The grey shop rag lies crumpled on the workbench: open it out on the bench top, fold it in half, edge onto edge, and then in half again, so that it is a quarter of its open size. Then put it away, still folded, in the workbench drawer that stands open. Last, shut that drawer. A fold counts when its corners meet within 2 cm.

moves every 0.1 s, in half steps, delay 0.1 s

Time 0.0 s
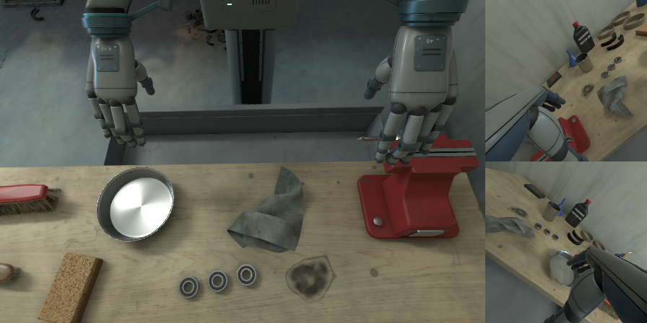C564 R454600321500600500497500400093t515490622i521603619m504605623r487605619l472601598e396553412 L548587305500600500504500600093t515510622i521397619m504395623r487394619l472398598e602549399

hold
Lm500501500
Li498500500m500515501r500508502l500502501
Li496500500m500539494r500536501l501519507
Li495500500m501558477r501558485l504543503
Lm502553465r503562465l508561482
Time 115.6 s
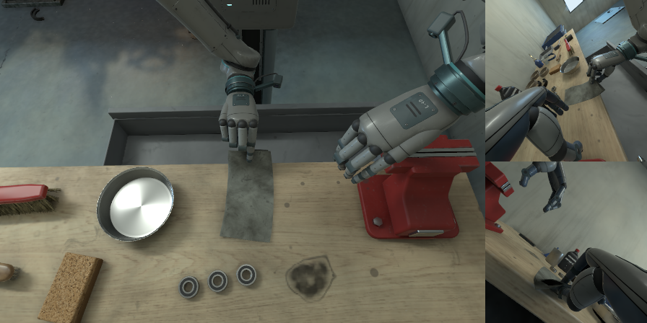C564 R501628313500570428501428430000t515538622i517551620m507533578r492528569l484530560e445548379 L545599299500600500594500534060t515490622i521415623m504415623r487415619l472413605e602573380

Rm500499496l500501499
Rm500499496
Rm500500497r499500497l500501499
Rm500500497
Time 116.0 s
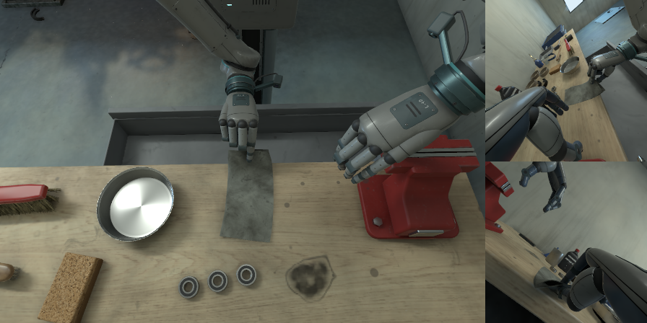C564 R501628313500570428501428431000t515538622i517551620m507532573r492528566l483530557e445548379 L545599299500600500594500534060t515490622i521415623m504415623r487415619l472413605e602573380

Rm500501498
Rm500501498r500501498
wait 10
R500502512502500500500
R500506526506500499500
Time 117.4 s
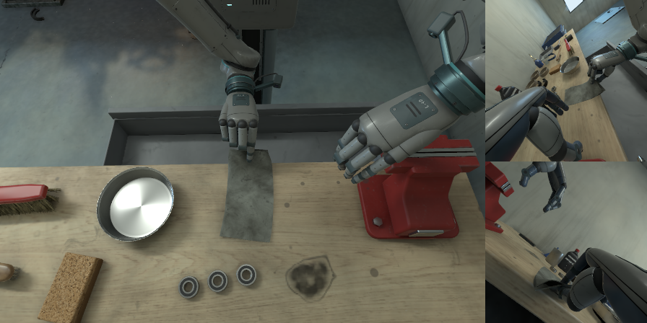C564 R501628313500570428501428430000t515538622i517551620m507533570r492529564l483531556e445548379 L545599299500600500594500534060t515490622i521415623m504415623r487415619l472413605e602573380

R502508540508500499500
R501508548510500501500
R501504552512500500500
R501498552512502500500
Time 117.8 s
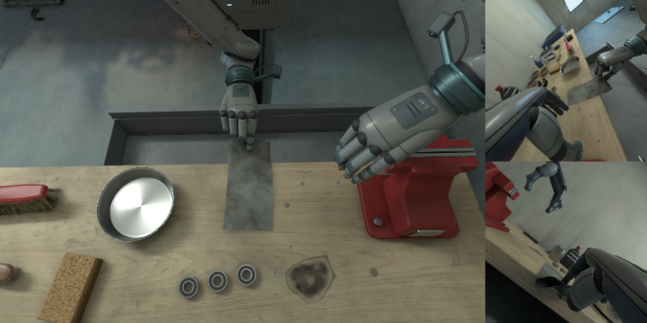C564 R501630321500573432500432427000t515538622i517551620m507533570r492529564l483531556e445546381 L545599299500600500594500534060t515490622i521415623m504415623r487415619l472413605e602573380

R501494552514502500500
R501490548514500500500
R500474526514500500500e454492519
R500456502516500500500e437496523
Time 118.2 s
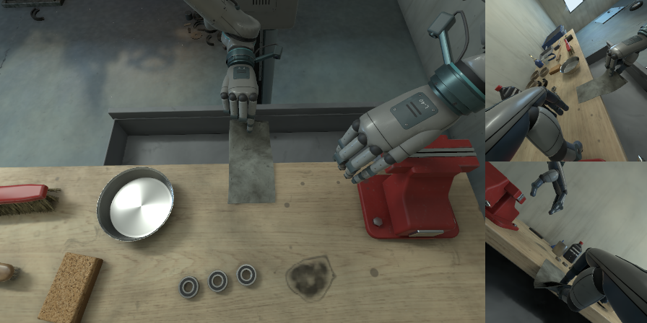C564 R501629333500580440500440420000t515538622i517551620m507533570r492529564l483531556e441543384 L545599299500600500594500534060t515490622i521415623m504415623r487415619l472413605e602573380

R499450482516500500500e436500521
R500450468516500500500
R500458456516500500500
R501468449516500500500
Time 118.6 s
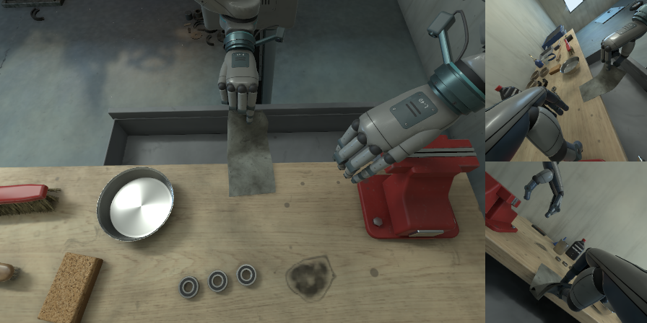C564 R501619331500586450500450414000t515538622i517551620m507533570r492529564l483531556e429543389 L545598300500600500594500534060t515490622i521415623m504415623r487415619l472413605e602573380

R500478456514500500500
R500484468510498499500
R500490484
hold
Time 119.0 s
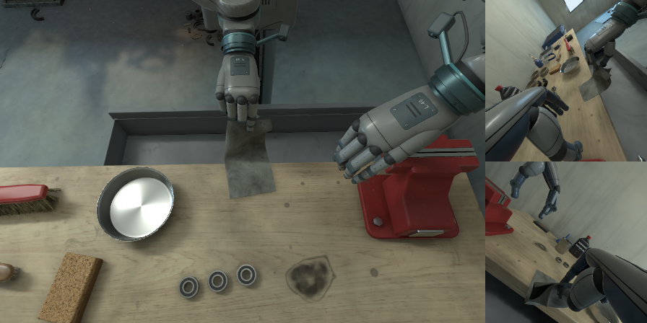C564 R501614322500591459500459409000t515538622i518551620m507533570r492529564l483531556e424545388 L545599299500600500594500534060t515490622i521415623m504415623r487415619l472413605e602573380

hold
hold
hold
hold
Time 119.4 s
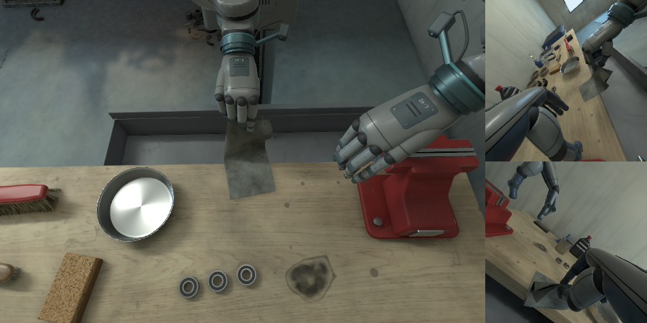C564 R501613321500591459500459409000t514538622i518551620m507533570r492529564l483531556e424545388 L545599299500600500594500534060t515490622i521415623m504415623r487415619l472413605e602573380

hold
hold
hold
hold
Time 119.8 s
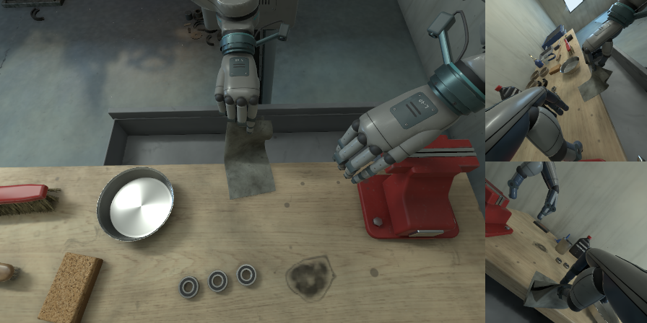C564 R501613321500591459500459409000t514538622i518551619m507533570r492529564l483531556e424545388 L545599299500600500594500534060t515490622i521415623m504415623r487415619l472413605e602573380

hold
hold
hold
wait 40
R498506488504496501500
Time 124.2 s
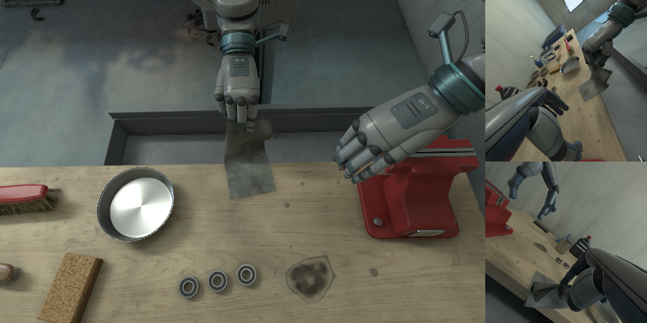C564 R501613321500591459500459409000t514538622i518550619m507533570r492529564l483531556e424545388 L545599299500600500594500534060t515490622i521415623m504415623r487415619l472413605e602573380

R496512472508490501500
R494518458514486500500
R493524449516482502500
R495526448516482502500
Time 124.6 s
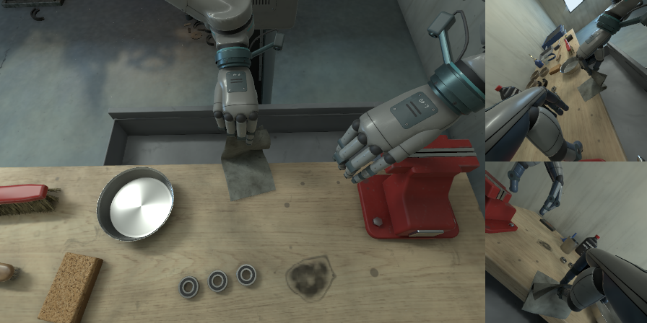C564 R500616315502594467508467406000t514538622i518550619m507533570r492529564l483531556e421549386 L545599300500600500594500534060t515490622i521415623m504415623r487415619l472413605e602573380

R496528454516486500500
R501532464514492500500
R502534471512496502500
R503528481510498503500
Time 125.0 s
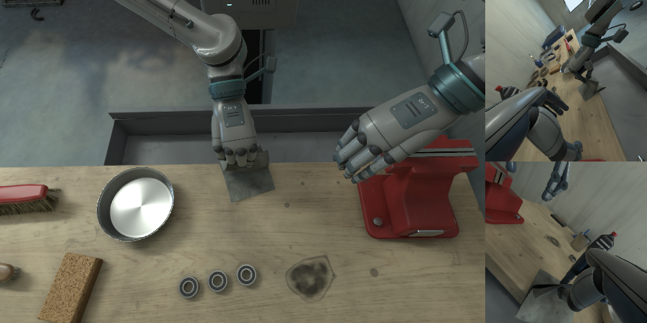C564 R500623306504598479517478404000t514538622i518550619m507533570r492529564l483531556e420555382 L545599299500600500594500534060t515490622i521415623m504415623r487415619l472413605e602573380

R502520488506500501500
R501512494
hold
hold
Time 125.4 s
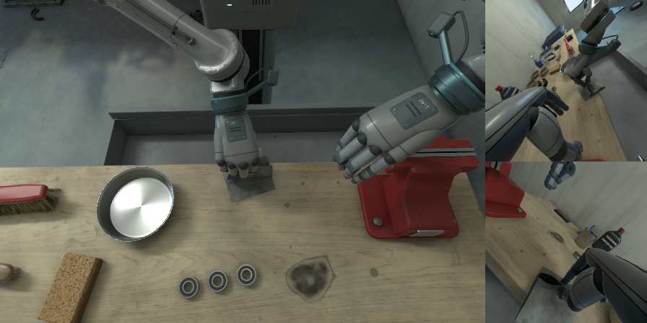C564 R500627303503598483517483403000t514538622i518550619m507533570r492529564l483531556e423557379 L545599299500600500594500534060t515490622i521415623m504415623r487415619l472413605e602573380

hold
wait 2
R500502498i505475486
R501504496t504523490i504482492m500500504r499500502l500500502
R503506492t502507497i500499500m499501511r499501506l500500505
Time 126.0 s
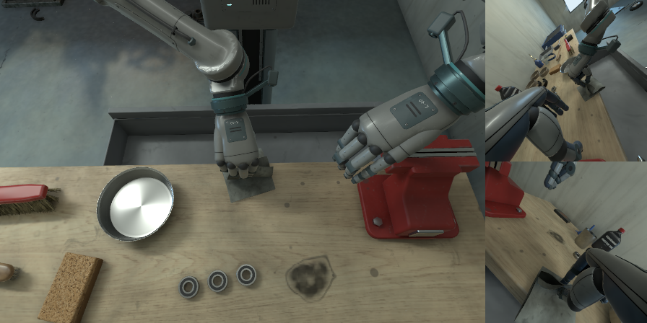C564 R500628303503598483517482403000t514538622i518550619m507533570r492529564l483531556e423557379 L545599300500600500594500534060t515490622i521415623m504415623r487415619l472413605e602573380

R503504490t501499500i499508502m499502510r500500509l500501510
R505502489t501490500i497518504m499502512r500502511l500501509
R504502487t501497500i498510502m500501506
R506502483t500488500i498514502m500502506e505514489
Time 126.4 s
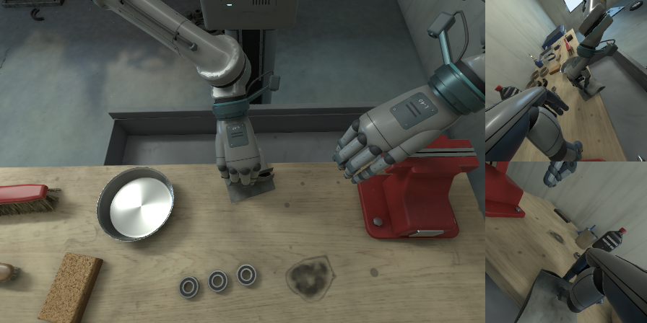C564 R501628301503598483517483403000t515534622i516562622m506534582r492530575l483532566e424558378 L545599299500600500594500534060t515490622i521415623m504415623r487415619l472413605e602573380

R507500477t500496500i499504500l500501505e509512489
R506494473t500490500i499509500
R507486475t500495500i500503500
R507472479t500492500i500507500
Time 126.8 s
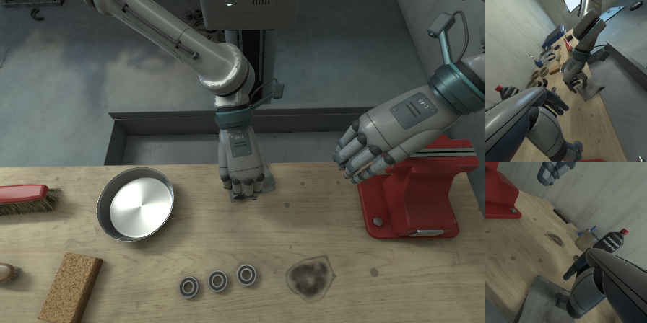C564 R503628296503598483517483403013t515525622i515570623m506536586r492531578l482532570e426560375 L545599299500600500594500534060t515490622i521415623m504415623r487415619l472413605e602573380

R504456487i500505500l500500501
R499442508498502498500t500493500i500507500
R491440534494504499500
R486462560484506498500
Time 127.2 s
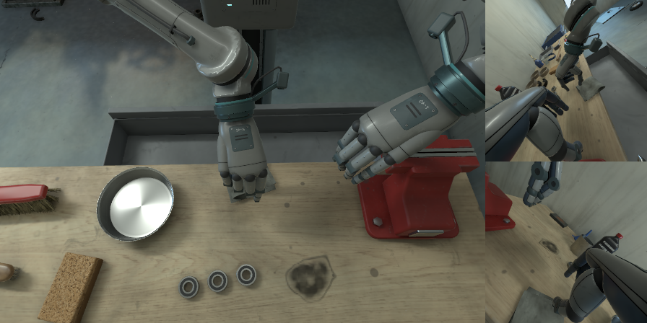C564 R503617295503598482516481403023t514518622i515577623m506536586r492531578l482532570e427557377 L545599299500600500594500534060t515490622i521415623m504415623r487415619l472413605e602573380

R485492577473510498500
R485510581469512498500e476476534
R487518577469512498500
R488524572467512498500
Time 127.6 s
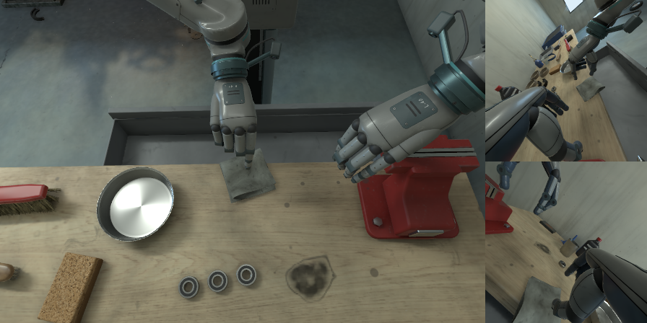C564 R500615311503592462509462408026t514516622i515579623m506536587r492531578l482532570e421550385 L545599300500600500594500534060t515490622i521415623m504415623r487415619l472413605e602573380

R489528562467510498500
R491534548467508498500
R493540537467508498500
R497536525472506500500
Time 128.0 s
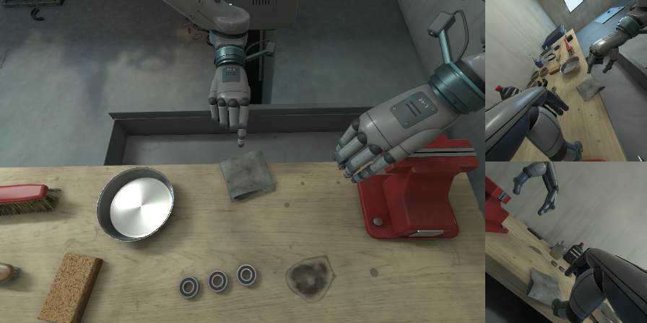C564 R497621323501580440501440420026t514516622i515579623m506536587r492531578l482532570e426546387 L545598300500600500594500534060t515490622i521415623m504415623r487415619l472413605e602573380

R498526516480502501500
R499514508
hold
hold
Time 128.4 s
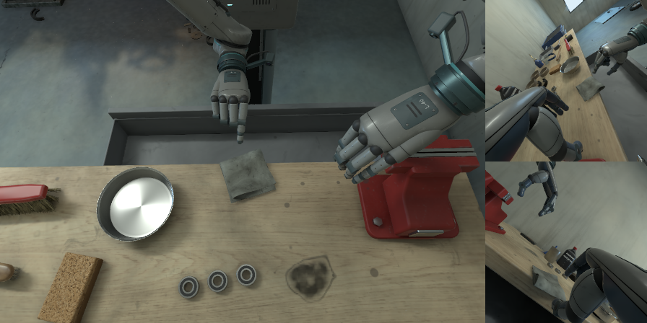C564 R497625325501572431500431428026t514516622i515579623m506536587r492531578l482532570e438544384 L545599299500600500594500534060t515490622i521415623m504415623r487415619l472413605e602573380

R500500500
R500502500t501503500i500498500
R499510496498496500500t501502500
R496522488496490501500
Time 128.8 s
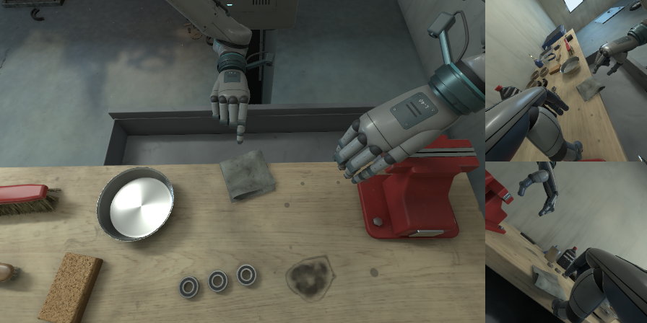C564 R497626325501572431500431428025t515517622i515578623m506536586r492531578l482532570e438544384 L545599300500600500594500534060t515490622i521415623m504415623r487415619l472413605e602573380

R495534478496486501500e491524481
R494538473496482499500e487530478
R496530470498486498500
R500516470498492500500
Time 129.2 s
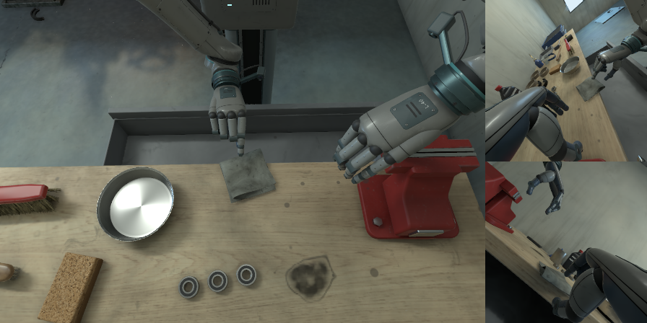C564 R496633320509570429508429430024t515518622i515577623m506536586r492531578l482532570e437549380 L545599299500600500594500534060t515490622i521415623m504415623r487415619l472413605e602573380

R502504469
R504500471
R503500477
R502498484t500503500i500494500
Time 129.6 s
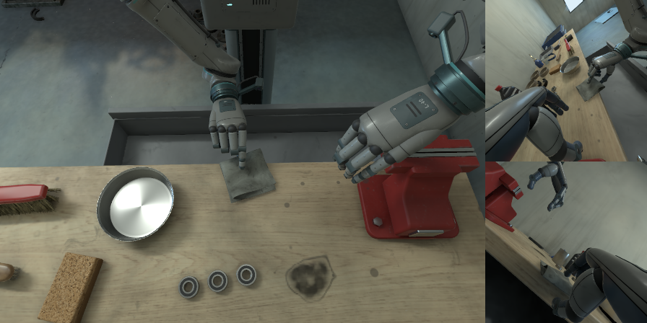C564 R497634314510569429510428431024t515518622i515577623m506536586r492531578l482532570e436552378 L545599300500600500594500534060t515490622i521415623m504415623r487415619l472413605e602573380

R501494492t500510500i500488500
R500488500
R501486504t500510500i500495500
R501486504t500503500i501496500
